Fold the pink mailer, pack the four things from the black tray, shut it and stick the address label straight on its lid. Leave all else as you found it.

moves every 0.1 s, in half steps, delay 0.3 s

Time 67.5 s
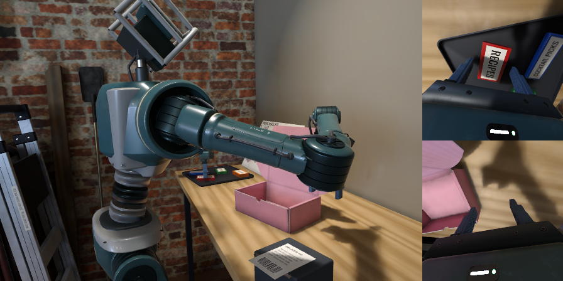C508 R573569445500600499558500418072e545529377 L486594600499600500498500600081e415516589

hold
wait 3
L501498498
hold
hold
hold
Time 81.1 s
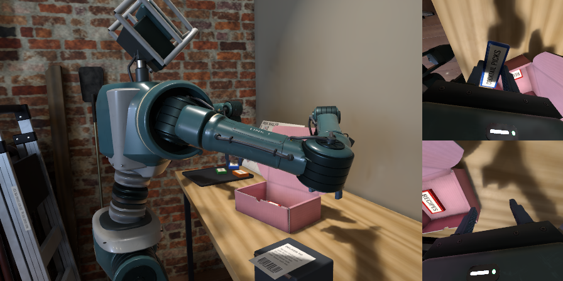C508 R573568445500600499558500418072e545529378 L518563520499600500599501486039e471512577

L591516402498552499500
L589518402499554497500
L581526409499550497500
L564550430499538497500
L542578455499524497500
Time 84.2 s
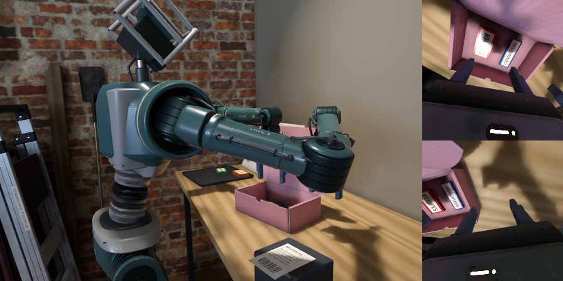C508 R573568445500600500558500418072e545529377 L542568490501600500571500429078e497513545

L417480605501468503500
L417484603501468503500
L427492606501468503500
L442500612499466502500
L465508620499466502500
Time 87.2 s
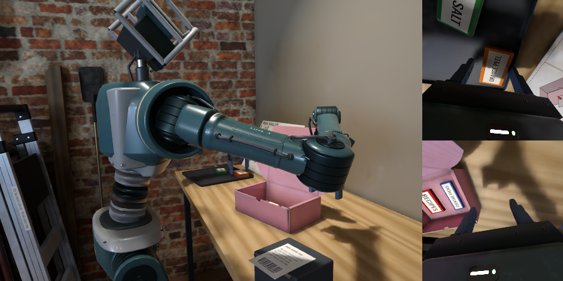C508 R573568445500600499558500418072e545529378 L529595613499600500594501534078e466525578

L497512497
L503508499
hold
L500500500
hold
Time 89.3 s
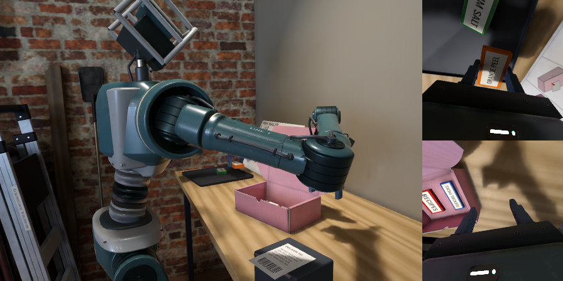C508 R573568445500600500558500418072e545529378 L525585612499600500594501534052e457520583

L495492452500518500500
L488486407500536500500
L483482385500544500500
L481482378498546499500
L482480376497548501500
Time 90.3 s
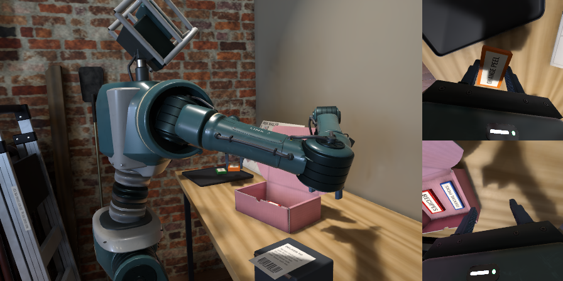C508 R573568445500600499558500418072e545529378 L520579572500600501598500481052e447518587

L491478382498548499500
L494484379500548500500
L511488380499542502500
L530490387499534502500
L550494391500524500500
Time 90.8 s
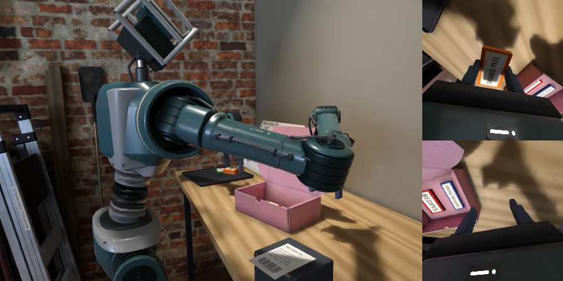C508 R573568445500600499558500418072e545529378 L517573539500600500580500440052e456516585

L567498396498516499500
L577502405498512499500
L577508414499510497500
L567534431499508497500
L549564454501506498500
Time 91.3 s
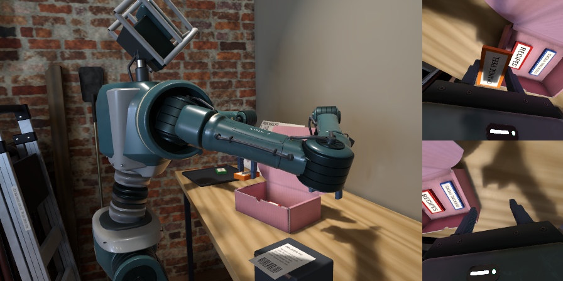C508 R573568445500600499558500418072e545529378 L529572509499600500563501422052e480516569

L527586479
L508592497
L500578504
L500550504
L501524503
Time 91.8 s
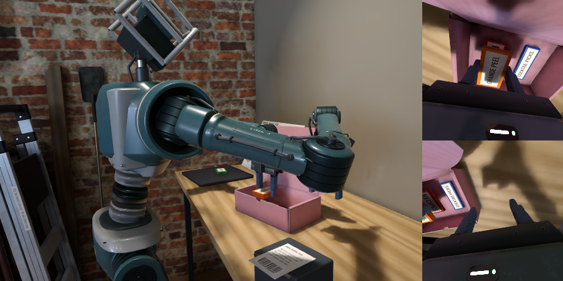C508 R573568445500600499558500418072e545529378 L542586495499600501558501418052e493522551

hold
hold
L501512503500500500522
hold
hold
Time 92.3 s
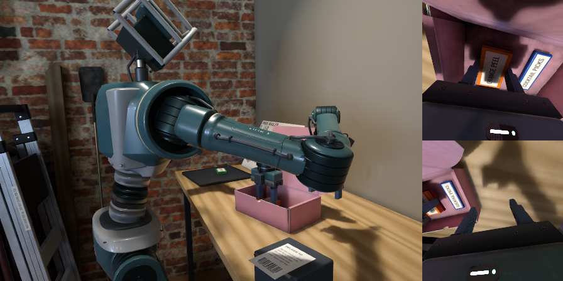C508 R573568445500600500558500418072e545529378 L542594496500600501558501419052e492528550

L499508502
L499498502
L500452500
L498404504
L483390519500498500500
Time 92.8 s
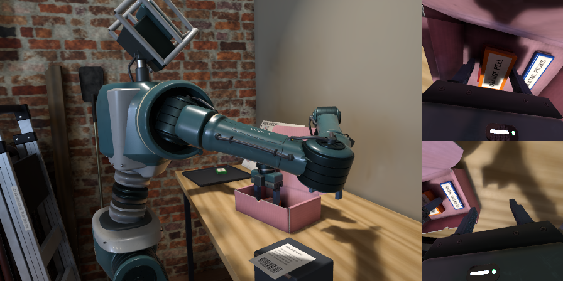C508 R573569445500600499558500418072e545529377 L542596496500600501558500418074e492528550

L463408539499496502500
L441442564499494502500
L423480582499492502500
L417498595500490500500
L421502601500488500500
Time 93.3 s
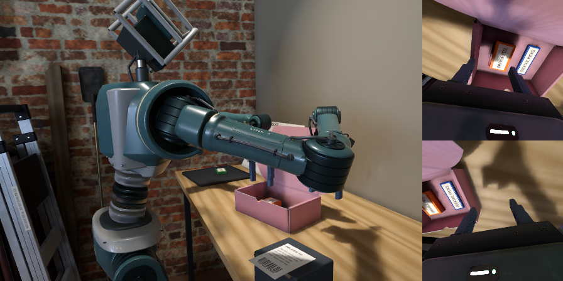C508 R573568445500600500558500418072e545529378 L537573502500600500560500420074e490518557

L435504607499484502500
L451504616501478503500
L467506621501472503500
L476508625499468502500
L485510623500468500500
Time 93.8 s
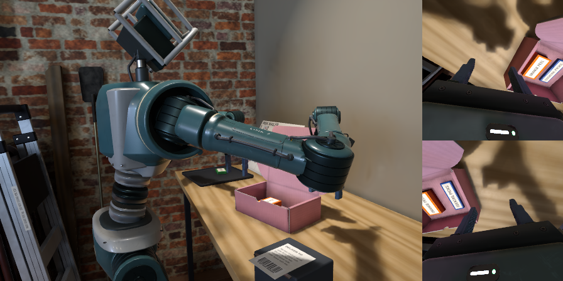C508 R573568445500600500558500418072e545529378 L517572529501600500569500428074e466516579

L492512619502468501500e440492517
L491514620502466501500e449492512
L487514623500466500500e452494510
L487514623500468500500
L492512619502468501500
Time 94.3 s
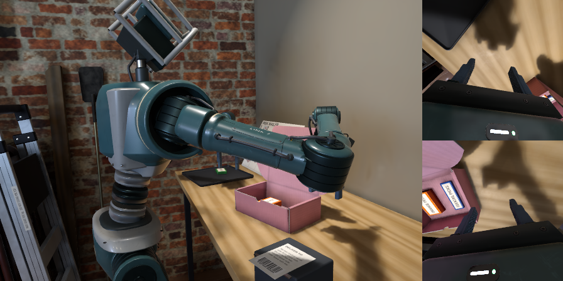C508 R573568445500600500558500418072e545529377 L512575562500600500587500451074e444515588

L493512621502466501500
L494510624500468500500
L491508625501468498500
L489508620503468499500
L490510618502468501500
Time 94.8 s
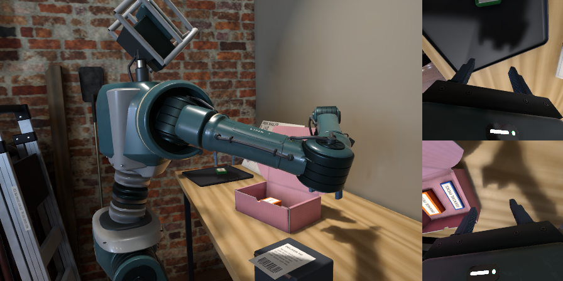C508 R573568445500600500558500418072e545529378 L509578596499600499598501481074e436515590

L495510611502470501500
L498508580503480499500
L500504535503492499500
hold
hold
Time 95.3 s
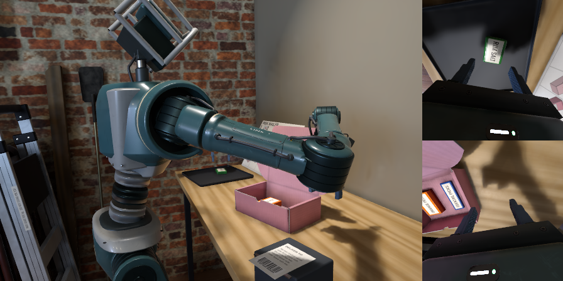C508 R573568445500600499558500418072e545529378 L506581627499600499599501510074e443517589

hold
hold
L500528500500498500500
L501556498
L501560498
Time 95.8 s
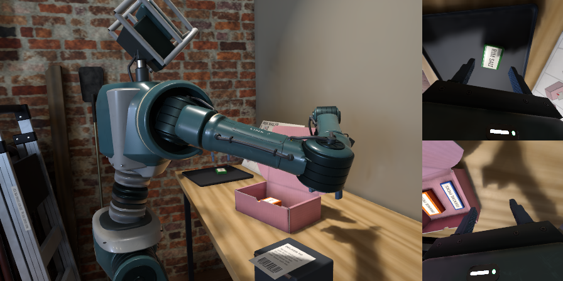C508 R573568445500600499558500418072e545529378 L506581629500600500599500512074e445517588

L502546501500498500500
L500540500
L498536499
L498522499
hold
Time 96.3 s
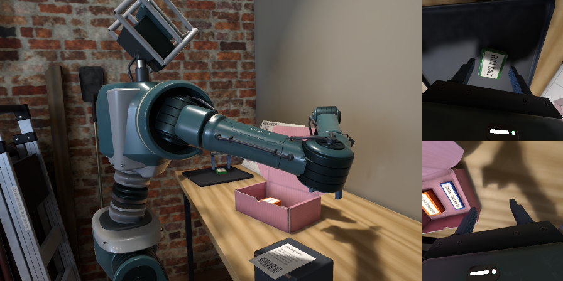C508 R573568445500600499558500418072e545529378 L507593629500600500599500514074e447522587

hold
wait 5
L500498500500500500460
L500498500500500500460
L500500500500500500460
L500500500500500500460
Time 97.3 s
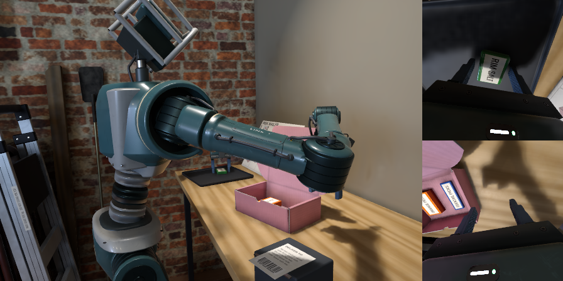C508 R573568445500600499558500418072e545529378 L506597629500600500599500514074e448524586

L500500500500500500460
L500500500500500500490
L500492500500500500490
L500478500500500500490
L498458499
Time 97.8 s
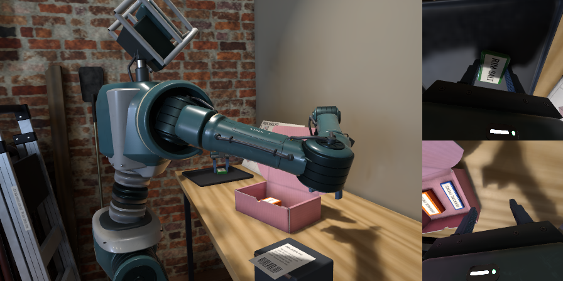C508 R573568445500600499558500418072e545529378 L506597629500600500599500514054e448524586

L496436498
L498440499
L498468499
hold
hold
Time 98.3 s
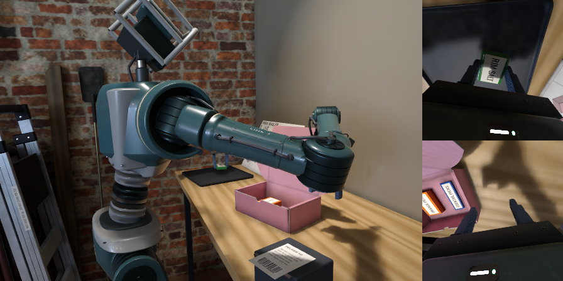C508 R573568445500600499558500418072e545529378 L506588629500600500599500514054e445520587

hold
L504494451500514500500
L508490403500528500500
L510484378500534500500e455482509
L515482367497534501500
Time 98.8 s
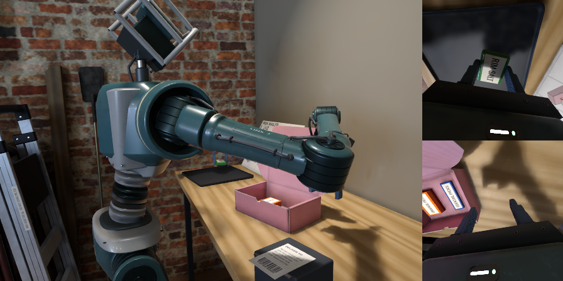C508 R573568445500600499558500418072e545529378 L506584629500600500599500514054e444519588

L517484363497534501500
L517486361498536499500
L514484369500536500500
L514482373499536502500
L510480373497536501500
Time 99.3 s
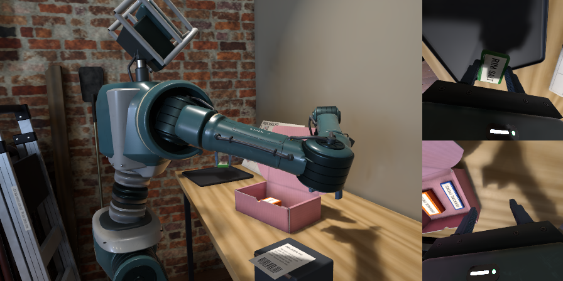C508 R573568445500600499558500418072e545529378 L509581597500600501599500484054e436516590

L506478367498536499500
L508480368500534500500
L511484376499534502500e566492483
L518488375497536501500
L523490373500536500500
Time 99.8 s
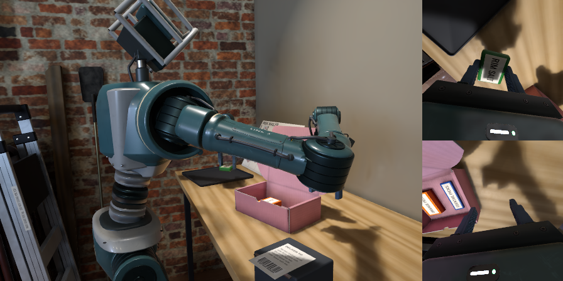C508 R573568445500600499558500418072e545529378 L512576561500600500587500451054e443516589

L534492373500528500500
L548492377498518499500
L561494385498512499500
L574496392500508500500
L581498396500506500500
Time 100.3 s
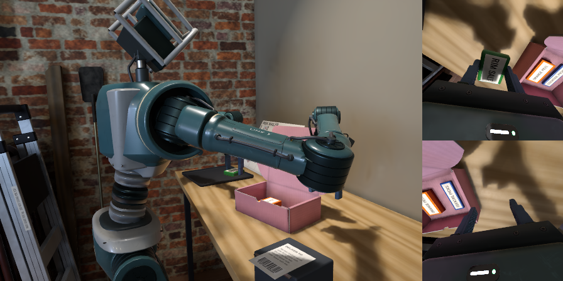C508 R573568445500600499558500418072e545529378 L518572527500600501568501427054e466516580

L585498395499506497500
L587500396499506497500
L587504401499506497500
L576522416499506497500
L561546431
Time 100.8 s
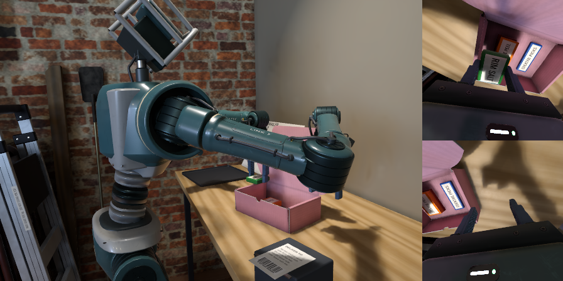C508 R573568445500600499558500418072e545529378 L538572497499600501562501421054e492516555

L535576461
L511598490
L500586504
L499560506500502500500
L503528503
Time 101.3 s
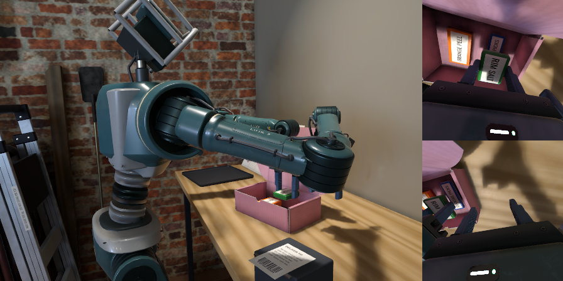C508 R573568445500600499558500418072e545529378 L555581476499600501558501419054e502521528

L502510501
hold
hold
hold
R499500497 L500510500 B500499502
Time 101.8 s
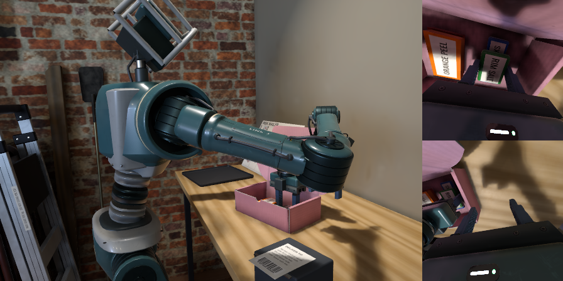C508 R573568445500600499558500418072e545529378 L555594476500600500558500418054e501527526

R497500492500502500500 L500510496500502500500 B500497506
R496502485500504500500 L500510491500504500500 B500496511
R493502481502506501500 L499510487500506500500 B500495515
R491500481502506501500 L499510484500506500500 B501493517
R491500478500508500500 L497510483500506500500 B501492519
R491502478499508502500 L497510483500506500500 B501493519
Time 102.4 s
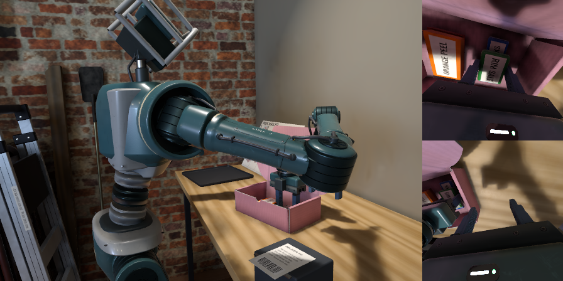C508 R573568445500600500558500418072e546529377 L555594476500600500558500418054e501527525

R492500480499506502500 L497510485500508500500 B501494517
R494500486500504500500 L497510489500506500500 B501495513
R495500488500504500500 L499510493 B500496510
L499510497 B500498506
hold
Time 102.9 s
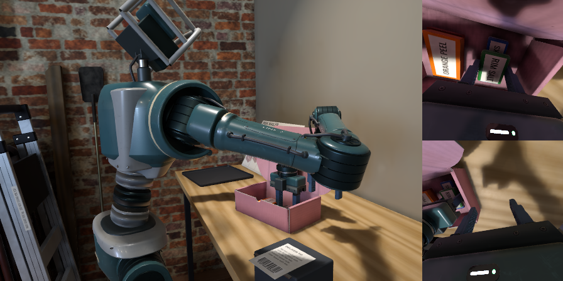C508 R573568445500600500558500419072e551528375 L555594476500600500558500419054e499527523

L499510502500500500500
hold
hold
R504494493503522515500 L500500500500500500518
R506488485505546528500 L500492500
R510486483504554532500 L502446501
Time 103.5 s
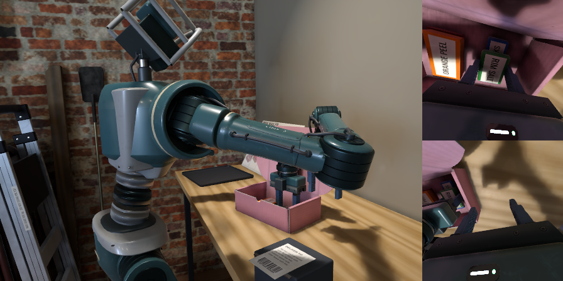C508 R573568445500600500558500419072e552527375 L555594476500600500558500419054e498527522

R511486485505556535500 L501396505500498500500
R513486489506554533500 L486394524495488501500
R514488492504554532500 L466420547486478504500
R517488498504554532500 L440448572479466504500
R522486501506554533500 L421468586474458506500
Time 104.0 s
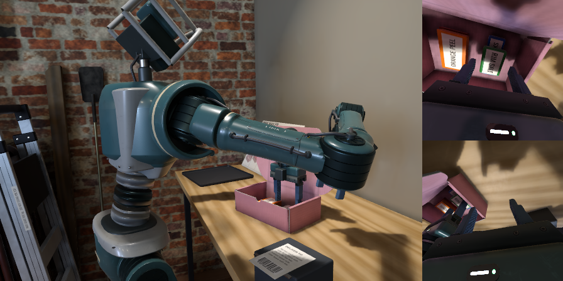C508 R575565442477597508522513403072e552527373 L555582476500600500559500419072e499521525

R537484507506554533500 L417480593471456506500
R557484514506554533500 L419482597471454506500
R577486530504554533500 L424480597471454506500
R592486545504554532500 L427480596471454506500
R591488559505550531500 L435480594471454506500
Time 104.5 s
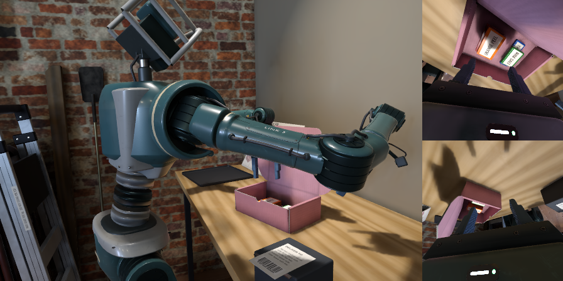C508 R582561442457585531466517407072e552528374 L539568495500598480581488443072e483519556

R585490565505548528500 L445478595470454508500
R548492565503534518500 L470480593468450507500
R507496560500518507500 L498482591467446506500
R492500539 L532486590464444507500
L560488585465446505500
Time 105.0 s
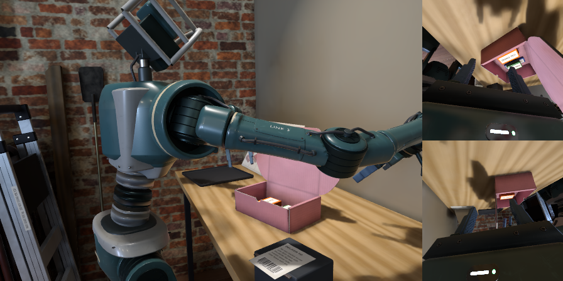C508 R605557454455569557423503436072e560526396 L521562521510589456598483486072e450523578

R501502503 L580490578467444506500
L589492567467446506500
L582492531476462505500
L564496486490482501500
L538498473
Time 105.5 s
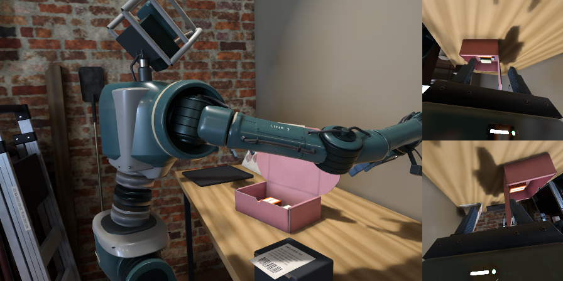C508 R606557463457567561419500442072e560527399 L531557544533573440591493541072e439526581

L513500485500498500500
L501500498
hold
R499500502 L501500498
R492500514 L508500491
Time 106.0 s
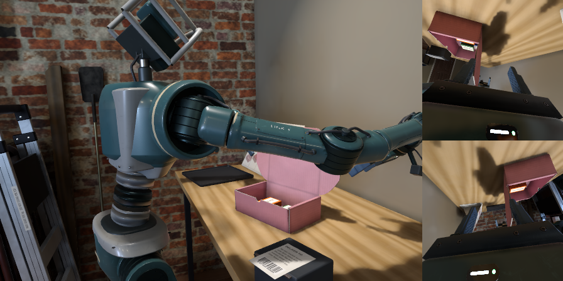C508 R606557463457567561419500442072e560527399 L545556545543567439581501558072e447528578

R482500527502500501500 L515502481
R483500525 L518502480
R489500515 L512502486
R491500508 L504500489
R489500503 L496500491
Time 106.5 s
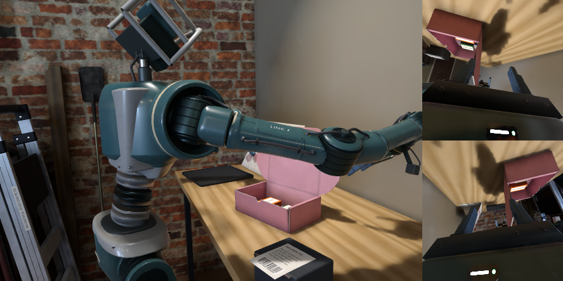C508 R603557466457567561419500442072e560528399 L547556543543567439581501558072e449528577

R486500501 L494498487
R483500497 L490498485
R475502495 L485500478
R467502493 L481500473
R460502493 L480500466
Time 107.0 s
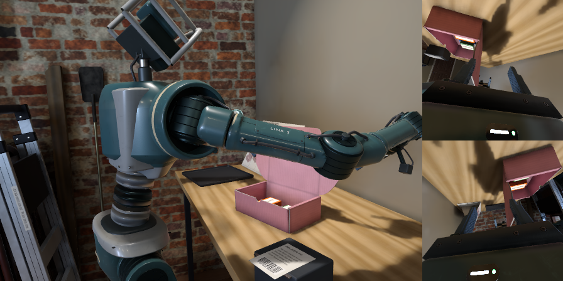C508 R601557467457567561419500442071e559529397 L547556541542567439582501558072e450528577

R455502495 L483500458
R448502502 L489500447
R445506512 L497502441e502494501
R448506523 L507504439e514498496
R451504534 L517504443e526502492
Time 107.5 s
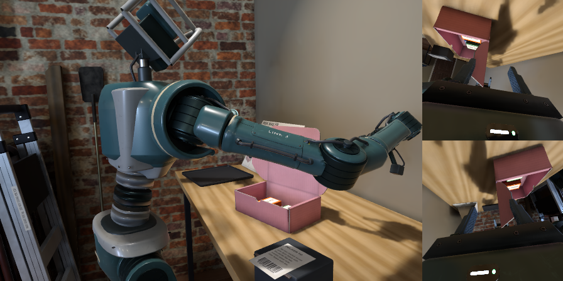C508 R592556464457567561419501441072e556532387 L542556534542567439582501557072e446529578

R460500542 L525506448
R472498544 L529502457
R487496531 L520502472
R495496513 L508500491
hold
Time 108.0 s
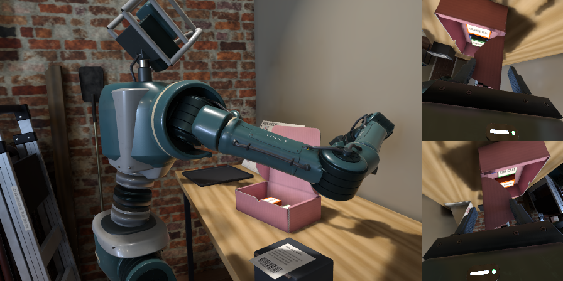C508 R579557471457567561419500442072e554535382 L544556519542567439582501558072e451528577

hold
hold
R499502506500500500460 L506500497501500498460
R499502513500500500460 L510500494501500498460
R500504516499500502460 L515500495500500500460
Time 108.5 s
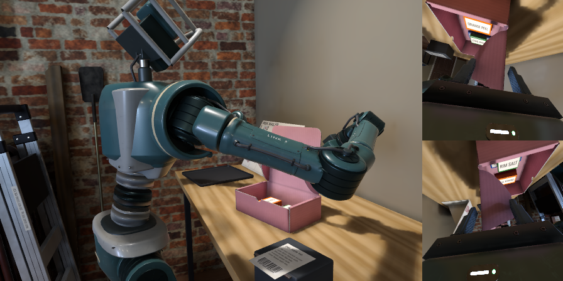C508 R577556475457566561419500442072e554535384 L547557515543567439582501558072e454528575

R503504518499502502460 L516500496499500502460
R503502518500500500460 L517502498500500500460
R506500517501500498460 L517502503500500500460
R508500514500500500490 L514502503
R508500509500500500490 L512502502
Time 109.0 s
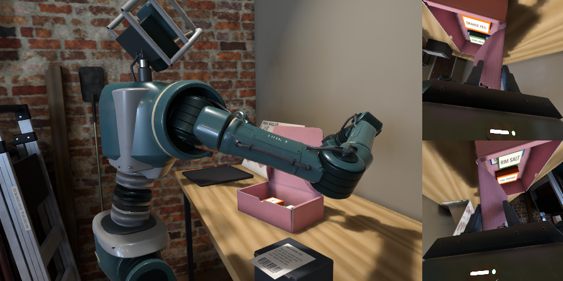C508 R577557478456566561419499442040e555536387 L550556515543567439582500558036e457528574

R506500506500502500475 L509502501
R505502503 L505502499
hold
R502500501501500498500
L502502501
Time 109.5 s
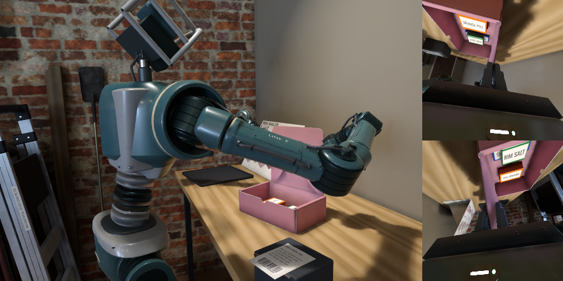C508 R579557481456566561418500442010e556536391 L553556515542567439582501557004e459528573

hold
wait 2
R498502499501504498540 L497502498500498500540
R494502494501504498540 L492502498500498500540
R493502489500504500540 L488502498500498500540
R494502483500502500540 L483500497498498499540
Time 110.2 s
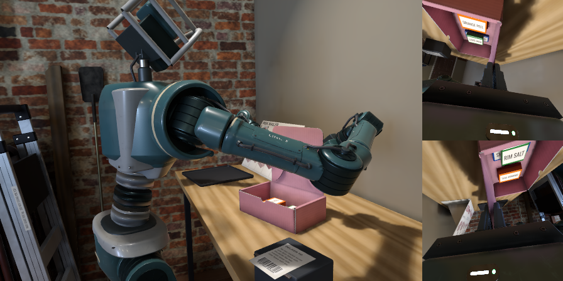C508 R579557481455566560420499441007e556536391 L553556516542567439582500557004e460528573

R500502477500500500540 L479500504498500499540
R504500468500500500540 L471498514500500500540
R517498450500500500534 L456498532500500500535
R528496440 L447500548
R522498457 L464502535
